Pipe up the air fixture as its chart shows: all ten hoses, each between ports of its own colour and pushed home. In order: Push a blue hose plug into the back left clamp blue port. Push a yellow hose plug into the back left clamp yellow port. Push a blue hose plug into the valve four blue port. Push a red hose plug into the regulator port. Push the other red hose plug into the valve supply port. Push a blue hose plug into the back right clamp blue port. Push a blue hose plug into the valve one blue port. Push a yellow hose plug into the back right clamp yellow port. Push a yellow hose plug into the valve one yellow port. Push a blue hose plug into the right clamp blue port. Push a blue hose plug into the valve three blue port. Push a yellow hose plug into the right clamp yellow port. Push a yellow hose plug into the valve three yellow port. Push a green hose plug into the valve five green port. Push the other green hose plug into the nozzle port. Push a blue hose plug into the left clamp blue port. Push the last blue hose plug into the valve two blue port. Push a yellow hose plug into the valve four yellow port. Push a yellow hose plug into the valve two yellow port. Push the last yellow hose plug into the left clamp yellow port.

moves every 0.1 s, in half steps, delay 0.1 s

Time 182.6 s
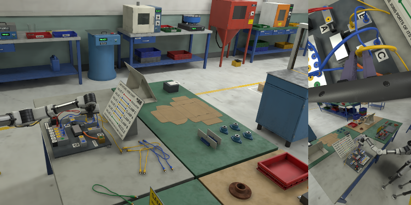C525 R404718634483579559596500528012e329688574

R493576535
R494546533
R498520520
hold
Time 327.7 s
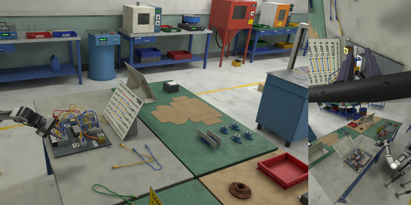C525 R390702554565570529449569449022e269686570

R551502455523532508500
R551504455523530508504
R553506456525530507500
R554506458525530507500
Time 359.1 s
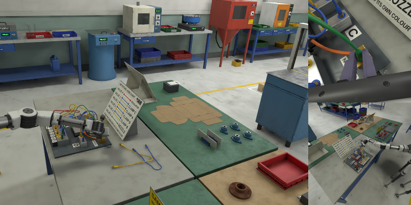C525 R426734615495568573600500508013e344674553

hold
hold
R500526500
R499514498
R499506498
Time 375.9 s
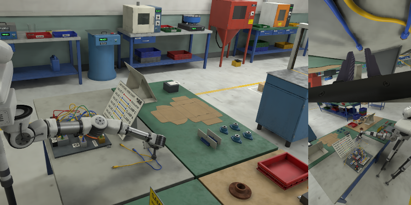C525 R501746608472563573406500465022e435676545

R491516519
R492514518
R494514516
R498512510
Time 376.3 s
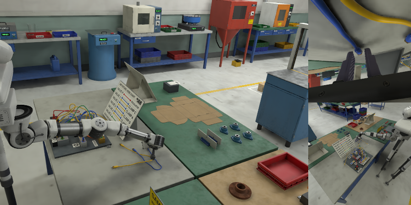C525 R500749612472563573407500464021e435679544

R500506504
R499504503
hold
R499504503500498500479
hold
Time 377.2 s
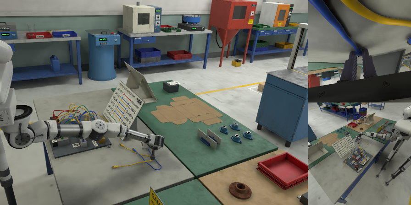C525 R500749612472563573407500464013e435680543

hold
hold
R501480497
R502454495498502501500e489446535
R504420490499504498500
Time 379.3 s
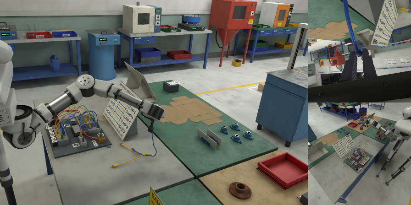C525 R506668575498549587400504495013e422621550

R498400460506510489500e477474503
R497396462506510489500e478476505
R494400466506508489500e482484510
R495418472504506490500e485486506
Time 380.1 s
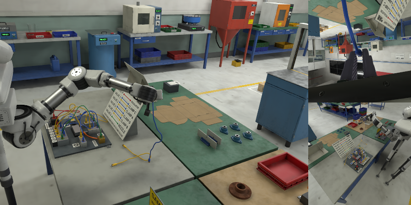C525 R505639564512544589401516505013e416614551

hold
R500500500
hold
hold
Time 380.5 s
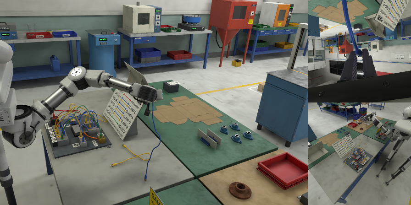C525 R505639564512544589401516505013e416614551

hold
hold
hold
hold
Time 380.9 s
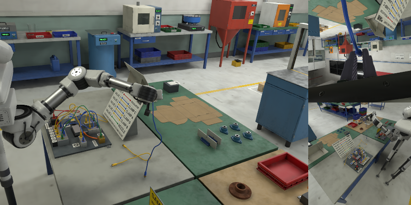C525 R505639564512544589401516505013e416614551

hold
hold
hold
hold
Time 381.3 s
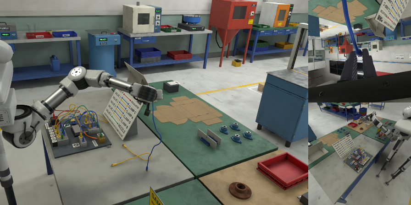C525 R505639564512544589401516505013e416614551

hold
hold
hold
hold
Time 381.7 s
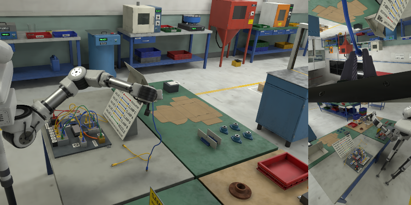C525 R505639564512544589401516505013e416614551

hold
hold
R493478503504506494500e485500515
R482454508506512489500e465500532
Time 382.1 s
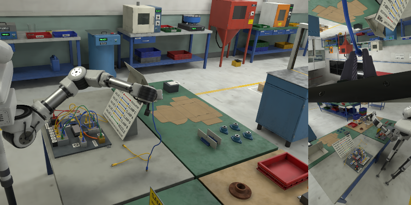C525 R504637565515542589402518508013e415614552

R470430510509518481500e448508552
R462416513512520476500e440516559
R459410515510524472500e429512558
R458408513508524473500e428518556
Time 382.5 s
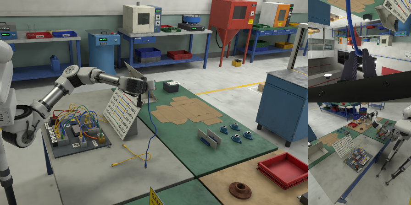C525 R497620567535532588409533525013e403616563

R455410512506524472500e426516550
R454412510503526471500
R454416510501526471500
R454418510499526472500
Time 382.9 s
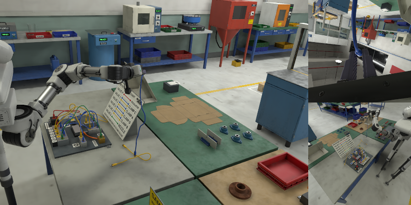C525 R487602569556521580423549541013e387618572

R457422511496526474500
R457422511493528473500
R456424509491528473500
R456428509489528474500
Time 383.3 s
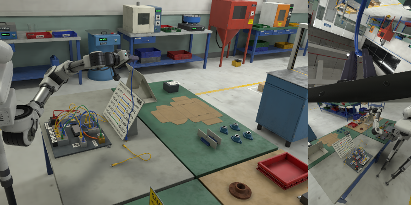C525 R479588571571514569440562550013e374625578

R456432509488528477500
R458438509488526477500e464538517
R464452508489522483500
R474466506491516489500
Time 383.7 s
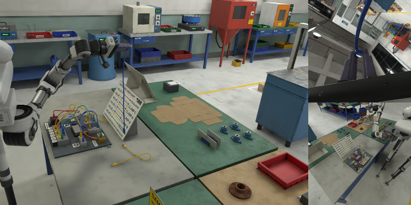C525 R470575572585507552461575553013e367632581

R486482504495508493500
hold
hold
hold
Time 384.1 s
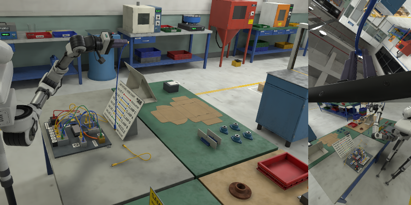C525 R469574573586505551464577553013e367634582

hold
hold
hold
hold
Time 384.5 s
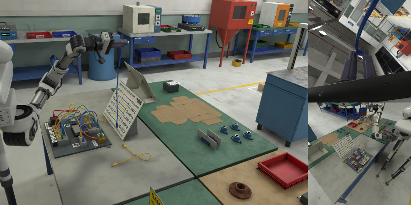C525 R469574572586506551464577553013e367634582

hold
B499501500
B499503500
B498506500
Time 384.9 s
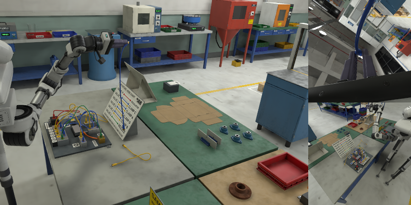C525 R469574573586505551464577553013e366634582

B497510500
B495513500
B495516500
B494519500
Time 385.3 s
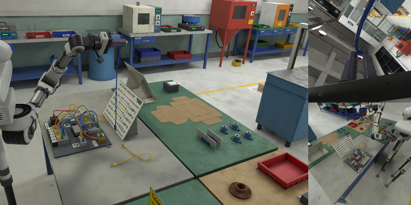C525 R466574577586505551464577553013e363634586

B493522500
B492525500
B491528500
B490531501
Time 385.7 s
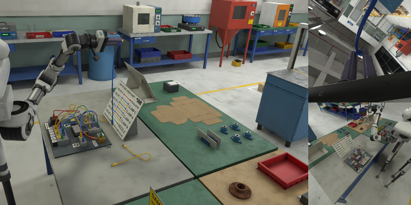C525 R459574585586505551464577553013e357634594

B490533501
B489535500
B488537500
B487539500
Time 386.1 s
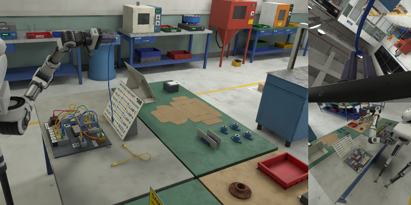C525 R450574596586506551464576553013e347634606

B487541501
B487543500
B486544500
B485545500
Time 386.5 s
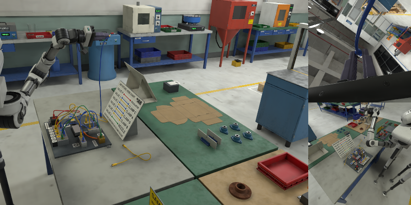C525 R439574611586506551464577553013e336634620

B485546501
B485548501
B485549500
R501500502 B484549500
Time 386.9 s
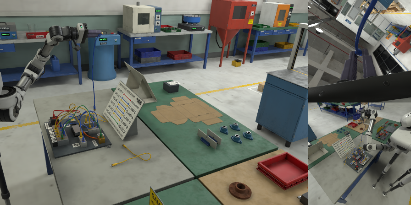C525 R426574627586506551464577553013e323634635

B484549500
B484549501
B485549500
B485548500
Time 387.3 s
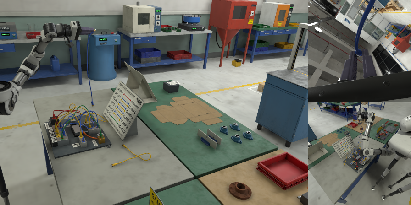C525 R412574643586506551464577553013e310634652

B485547500
B485547501
B485546501
B486545500
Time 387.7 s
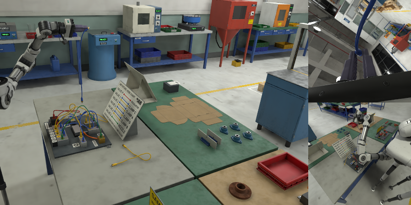C525 R398574661586506551463577553013e297634667

B486543500
B487542500
B487540501
B488538500
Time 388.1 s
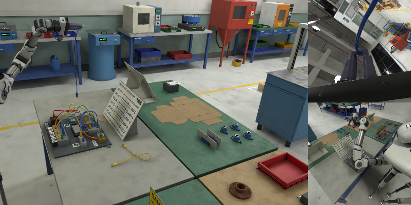C525 R388574673586505551463577553013e286634681

B488536500
B489534500
B490531501
B491528500
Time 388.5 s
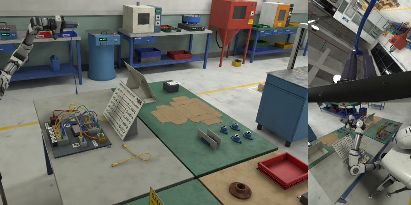C525 R378574686586506551463577553013e276634693

B492526500
B493523500
B494520501
B494517500
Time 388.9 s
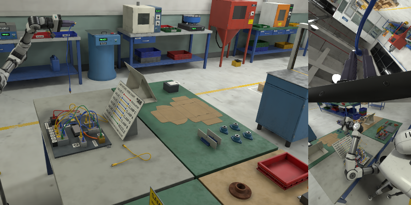C525 R372574693586506551463577553013e270634701

B495514500
B496511500
B498508500
hold
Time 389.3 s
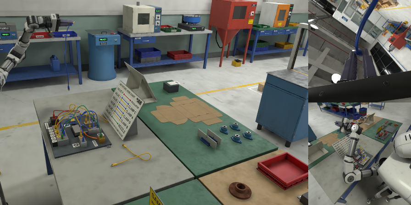C525 R369574696586506551463577553013e266634704

B500502500
hold
hold
hold
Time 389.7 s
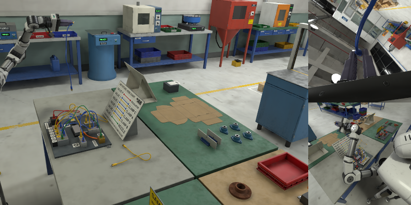C525 R369574697586506551463577553013e266634705

hold
hold
hold
hold
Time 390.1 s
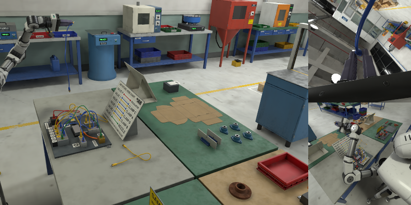C525 R369574696586506551463577553013e266634705

hold
hold
hold
hold
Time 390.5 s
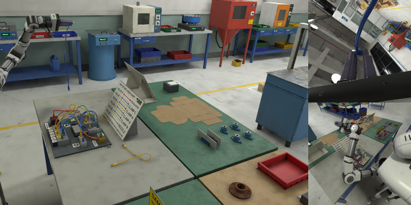C525 R369574696586506551463577553013e266634705

hold
hold
hold
hold
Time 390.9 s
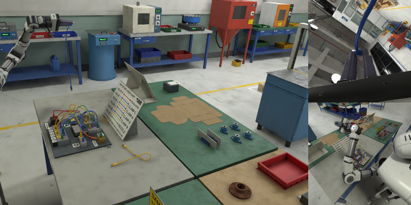C525 R369574696586506551463577553013e266634705

hold
hold
hold
hold
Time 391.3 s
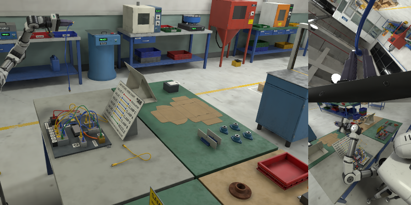C525 R369574696586506551463577553013e266634705

hold
hold
hold
hold
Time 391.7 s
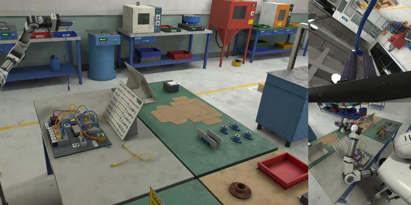C525 R369574696586506551463577553013e266634705

hold
hold
hold
hold
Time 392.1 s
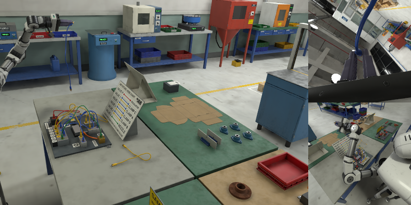C525 R369574696586506551463577553013e266634705

hold
hold
hold
hold
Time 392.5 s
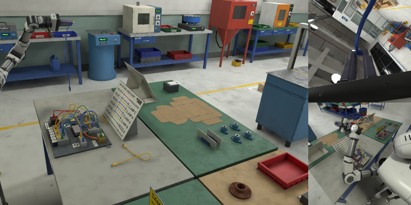C525 R369574696586506551463577553013e266634705

hold
hold
hold
hold
